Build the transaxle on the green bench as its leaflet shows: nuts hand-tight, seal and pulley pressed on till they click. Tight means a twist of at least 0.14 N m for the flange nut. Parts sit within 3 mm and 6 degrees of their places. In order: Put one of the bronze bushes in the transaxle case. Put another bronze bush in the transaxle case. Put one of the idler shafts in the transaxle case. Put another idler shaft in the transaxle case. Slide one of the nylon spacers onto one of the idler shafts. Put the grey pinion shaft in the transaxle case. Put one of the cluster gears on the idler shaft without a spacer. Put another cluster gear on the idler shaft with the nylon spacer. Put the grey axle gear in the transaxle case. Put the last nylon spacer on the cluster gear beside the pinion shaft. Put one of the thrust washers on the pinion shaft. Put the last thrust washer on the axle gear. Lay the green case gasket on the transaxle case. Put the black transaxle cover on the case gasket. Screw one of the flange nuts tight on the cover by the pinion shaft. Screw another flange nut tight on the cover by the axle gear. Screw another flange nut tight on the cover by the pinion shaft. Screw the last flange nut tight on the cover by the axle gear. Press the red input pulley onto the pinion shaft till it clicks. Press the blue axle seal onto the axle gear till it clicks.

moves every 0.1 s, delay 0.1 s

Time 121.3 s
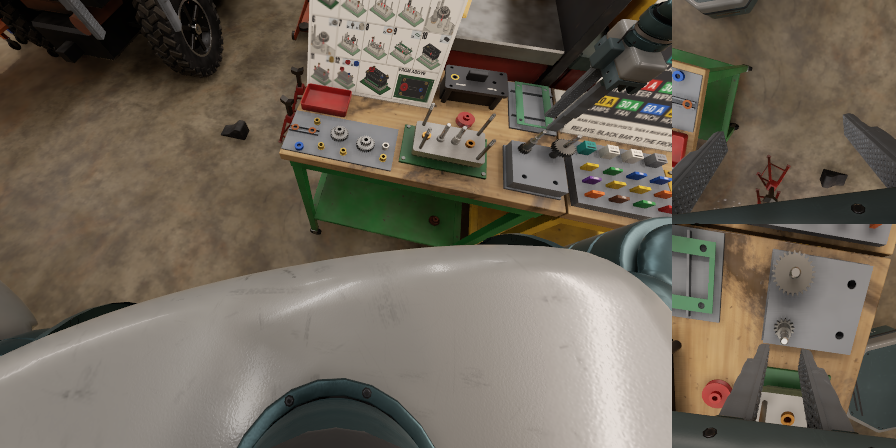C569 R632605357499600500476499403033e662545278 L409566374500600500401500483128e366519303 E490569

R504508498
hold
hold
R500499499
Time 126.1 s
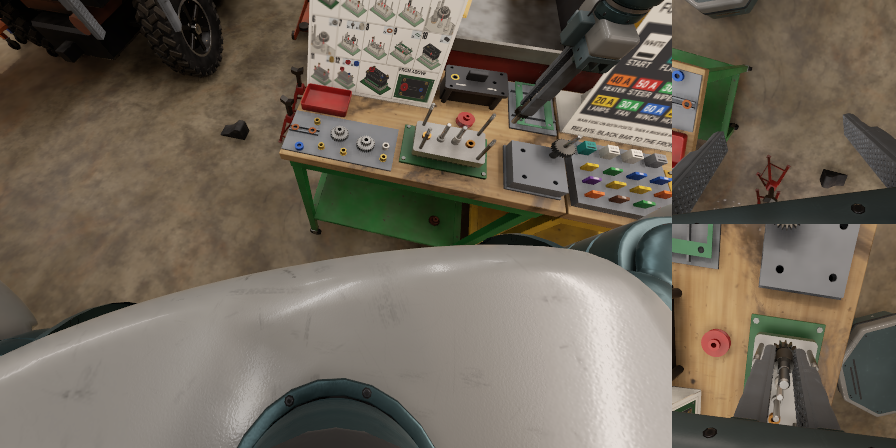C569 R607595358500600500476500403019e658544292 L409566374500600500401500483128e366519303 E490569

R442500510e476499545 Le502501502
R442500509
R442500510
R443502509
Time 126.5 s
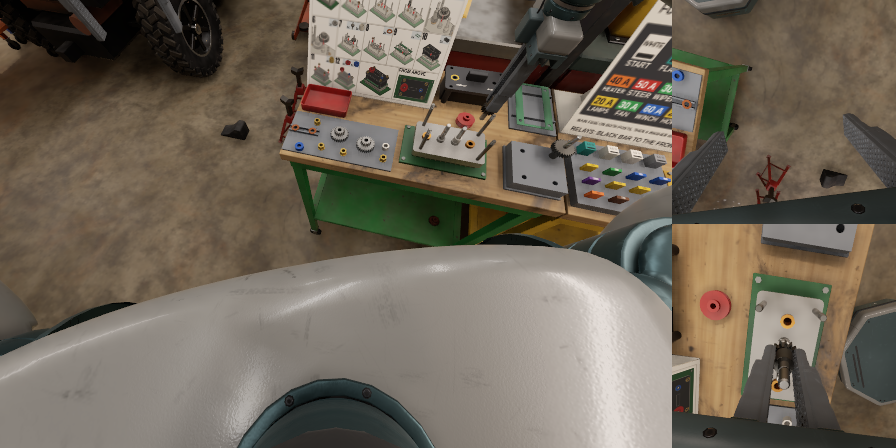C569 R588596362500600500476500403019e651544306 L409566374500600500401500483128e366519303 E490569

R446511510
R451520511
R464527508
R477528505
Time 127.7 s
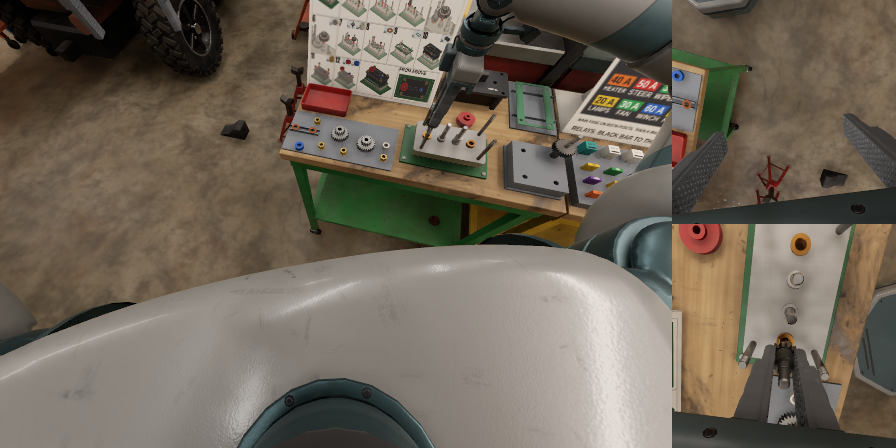C569 R565613367500600500476500403019e638550323 L409566373500600500401500483128e366518303 E490569

hold
hold
R500501498
R500503497
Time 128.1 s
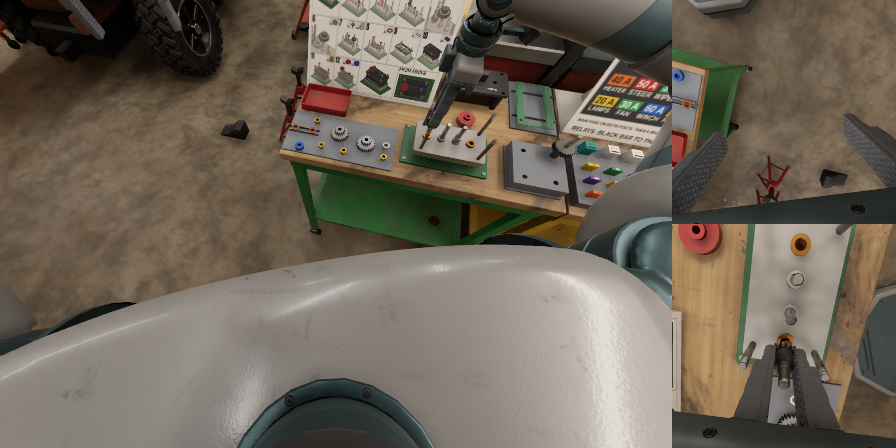C569 R565613367500600500476500403019e638550323 L409566373500600500401500483128e366518303 E490569

R500503497
hold
hold
hold
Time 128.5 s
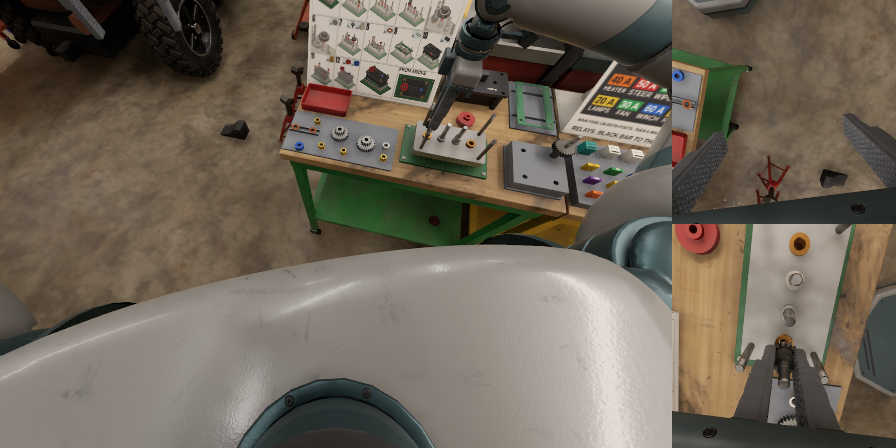C569 R565614366500600500476500403019e638551322 L409566373500600500401500483128e366518303 E490569

R500501499
R500503499
R501504498
R501504498
hold
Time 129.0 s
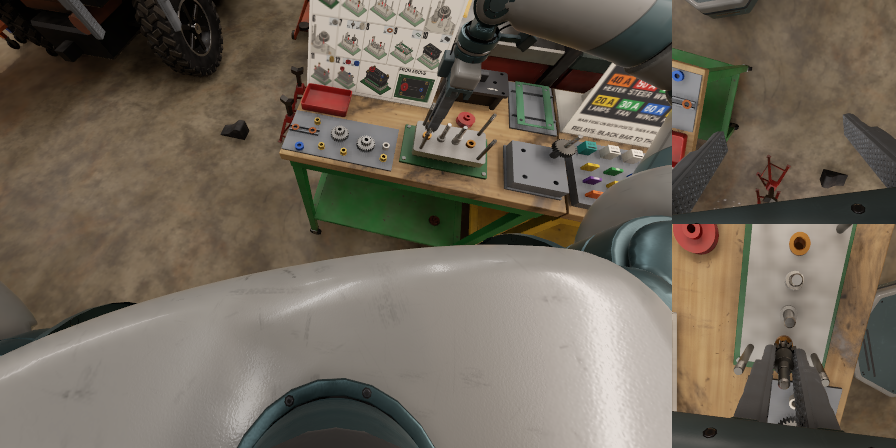C569 R566615366500600500476500403019e639551322 L409566373500600500401500483128e366518303 E490569

hold
hold
hold
R500502499
R500506498
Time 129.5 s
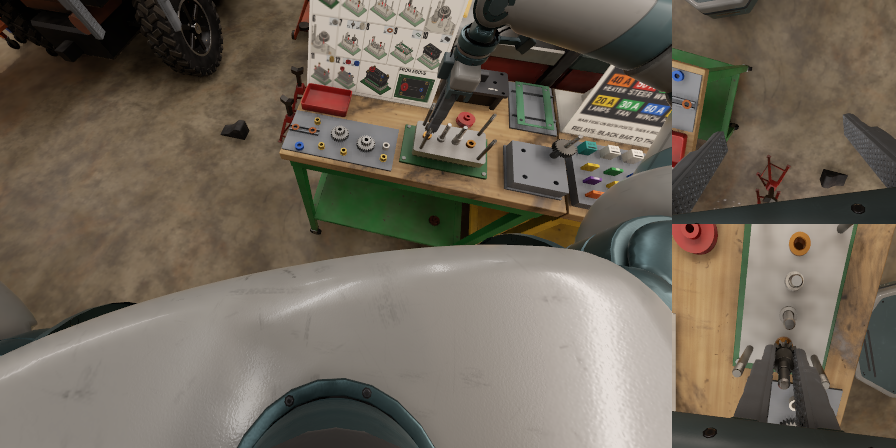C569 R566616366499600500476500403019e639552322 L409566373500600500401500483128e366518303 E490569

R500509498
R500510498
R500510497
R501510497
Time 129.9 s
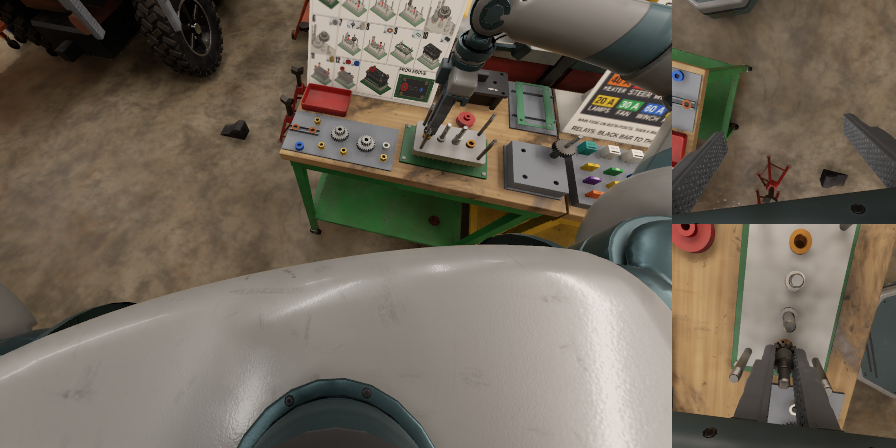C569 R566619366499600500476500403019e639553322 L409566373500600500401500483128e366518303 E490569

hold
hold
hold
hold
R501501498499500499515
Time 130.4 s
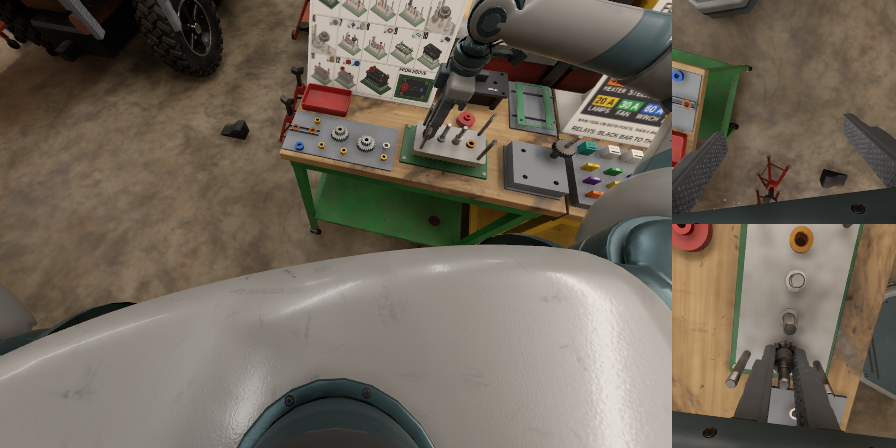C569 R566621366499600501476501403019e639554321 L409566373500600500401500483128e366518303 E490569

R501500498
hold
R499495499
R499476500
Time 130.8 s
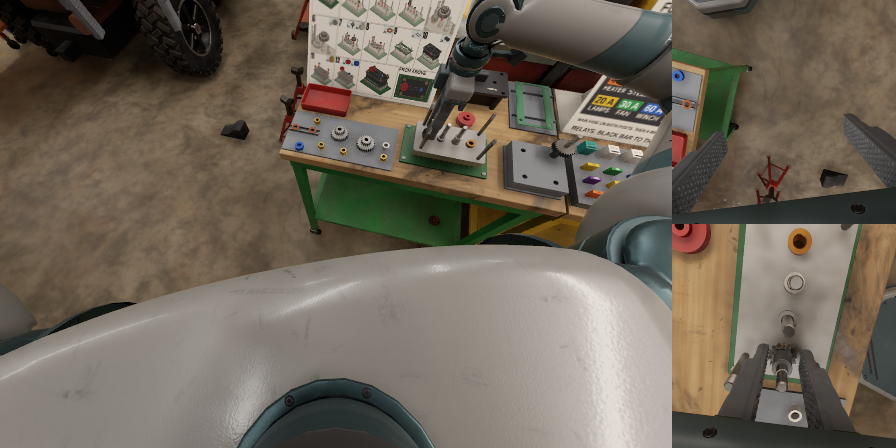C569 R566621366500600500476500403034e639554322 L409566373500600500401500483128e366518303 E490569

R499456501
R499443501
R495444500500500500510
R479459499e484482518
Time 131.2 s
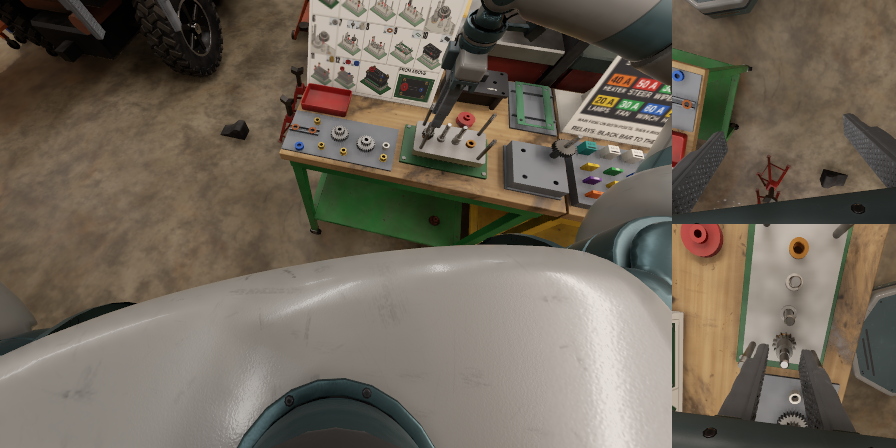C569 R566606367500600500476500403038e638549323 L409566373500600500401500483128e366518303 E490569

R465475498
R466488498
hold
hold
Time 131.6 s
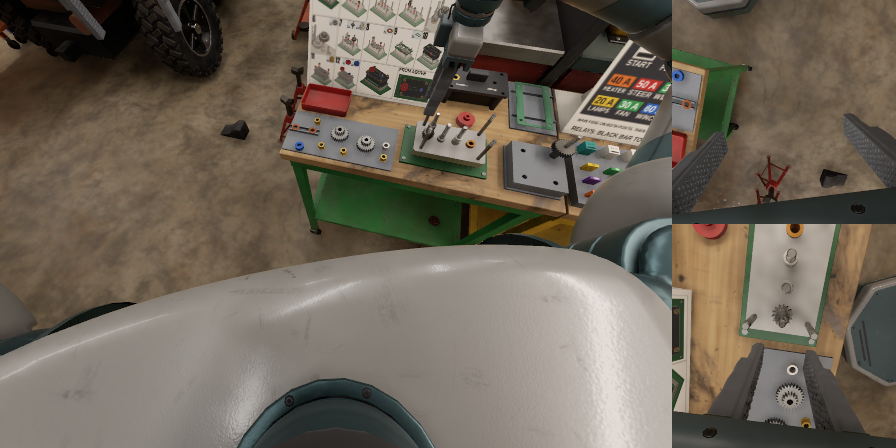C569 R557600366500600500476500403044e633545328 L409566374500600500401500483128e366519303 E490569

hold
hold
hold
hold
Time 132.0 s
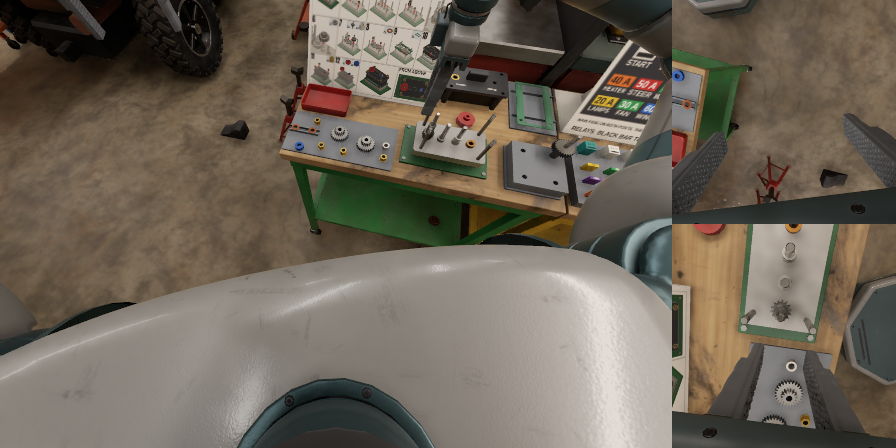C569 R556600366500600500476500403044e632545330 L409566373500600500401500483128e366519303 E490569

hold
hold
R500499499
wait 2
R478506500
R457513500
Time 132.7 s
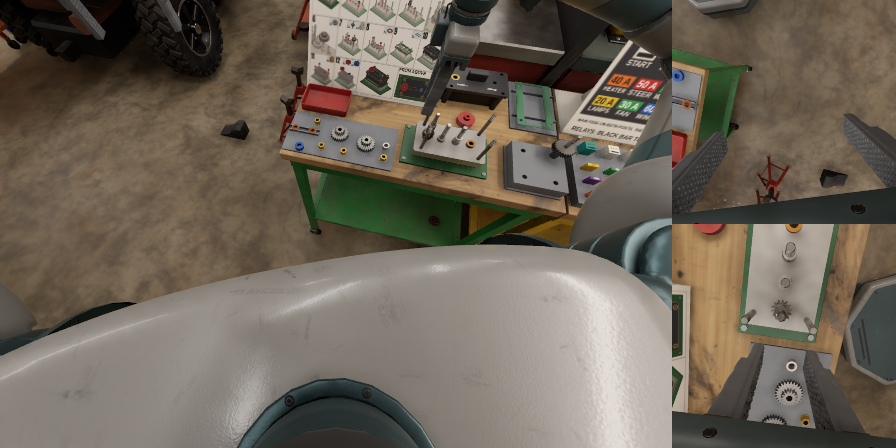C569 R556600366500600500476500403044e632545330 L409566373500600500401500483128e366519303 E490569

R438518499
R434520499
R443523498
R455527498
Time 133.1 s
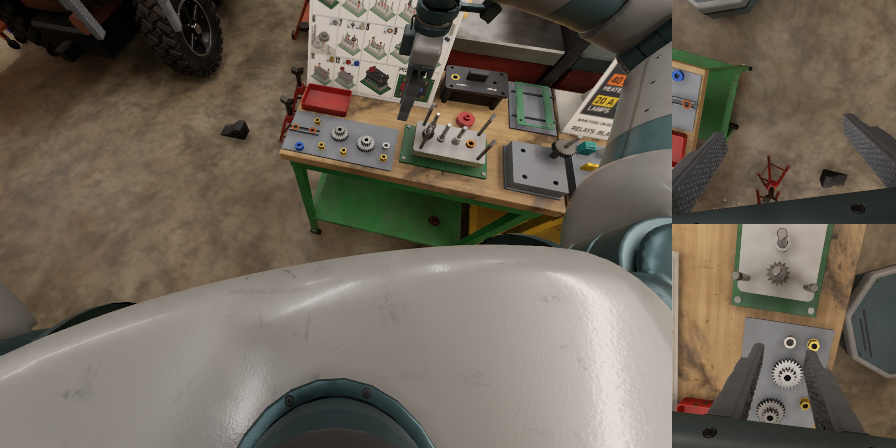C569 R540605367500600500476500403044e620548339 L409566373500600500401500483128e366519303 E490569

R466529498e470515516
R472530499
R480527500
R488523501
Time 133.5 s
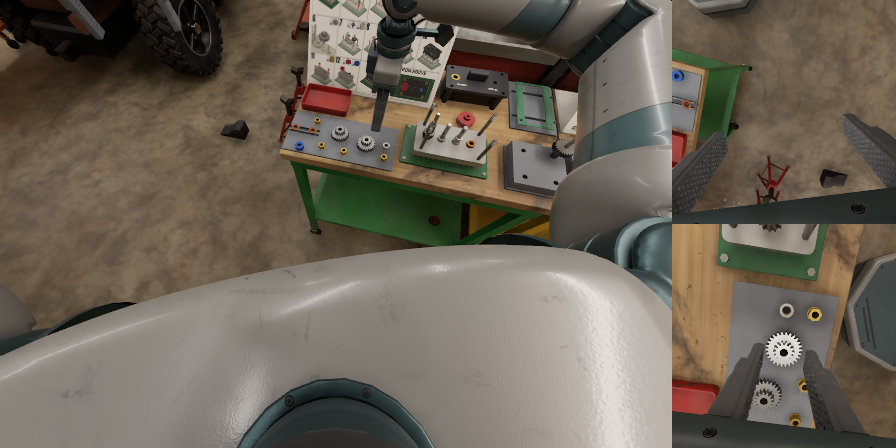C569 R527614366500600500476500403044e609553346 L409566373500600500401500483128e366518303 E490569

R494519500
R497517500
R499512499
hold
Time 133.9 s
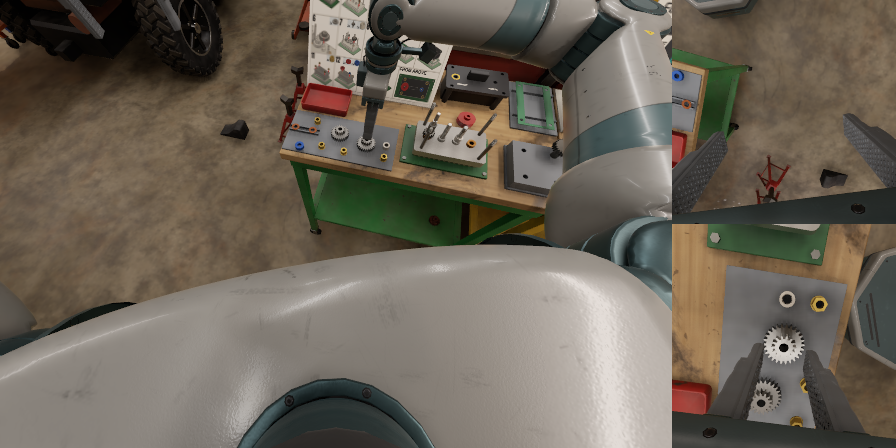C569 R524621367500600500476500403044e606557347 L409566373500600500401500483128e366518303 E490569

R500502499
hold
hold
hold
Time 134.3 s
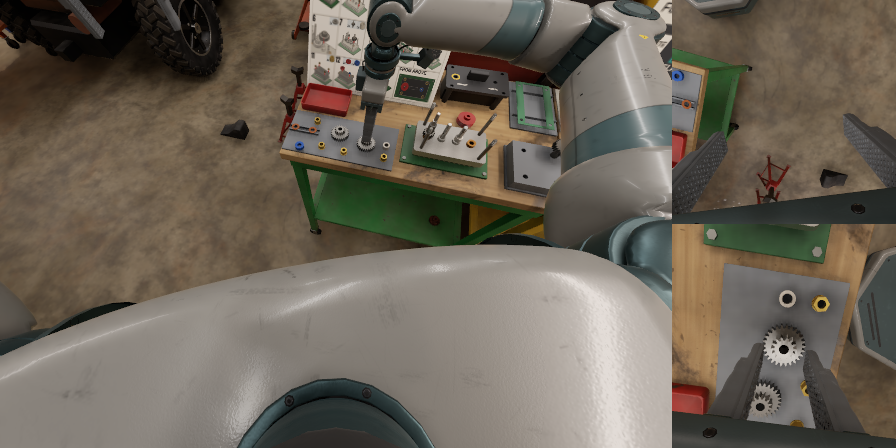C569 R523623367500600500476500403044e606558346 L409566373500600500401500483128e366518303 E490569

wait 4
R501508500500503500500
R501517500500507500500
R501524499500509500500
R501524499500510500500
R501517499
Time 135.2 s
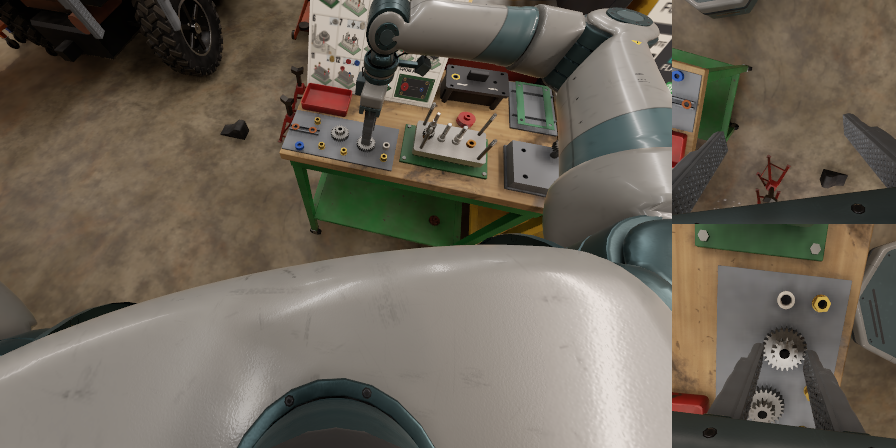C569 R524628367500600500470500404044e606560346 L409566373500600500401500483128e366518303 E490569

hold
hold
hold
hold
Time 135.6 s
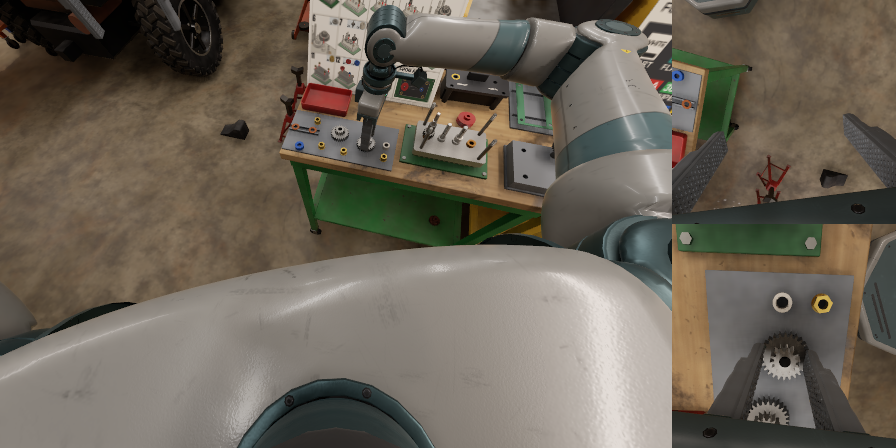C569 R524632367500600500465500406044e606563346 L409566373500600500401500483128e366518303 E490569

R500499499501501500460
R500499499500501500460
R500499499500500500460
hold
hold
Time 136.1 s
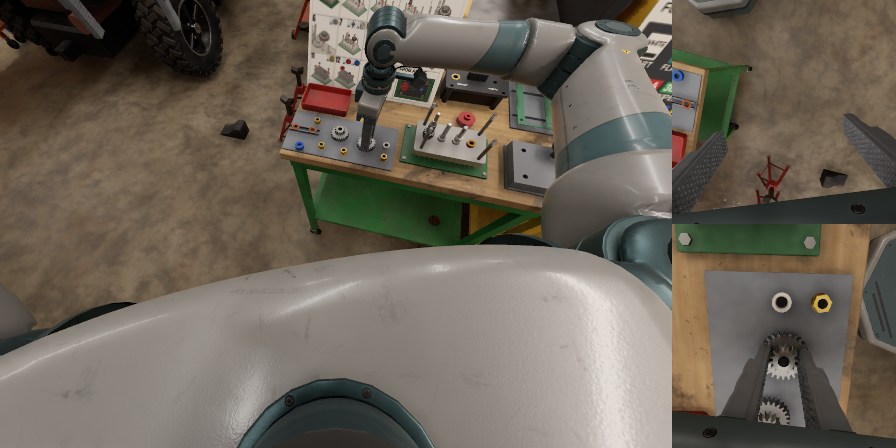C569 R524632367500600500464500407031e606563346 L409566373500600500401500483128e366518303 E490569

hold
R500477499
R501457499
R508443500501498500500e507468501
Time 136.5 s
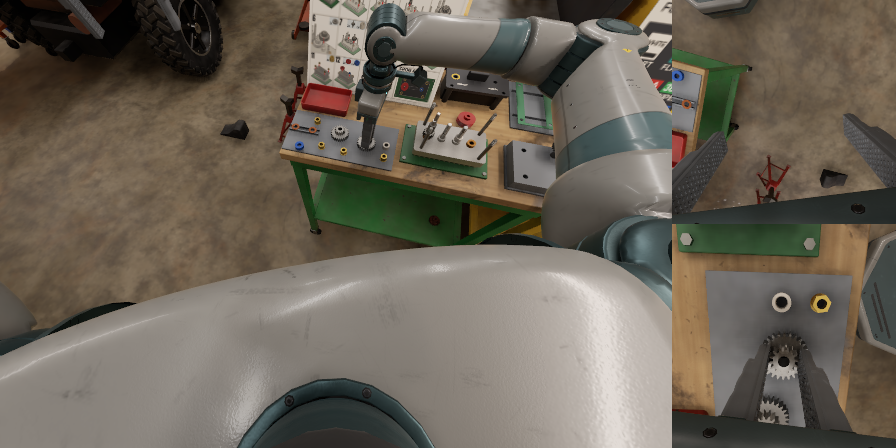C569 R524630367500600500465500406031e606563346 L409566373500600500401500483128e366518302 E490569

R516445500500496500500
R523451500500495500500
R527455500500495500500
R533461501500495500500
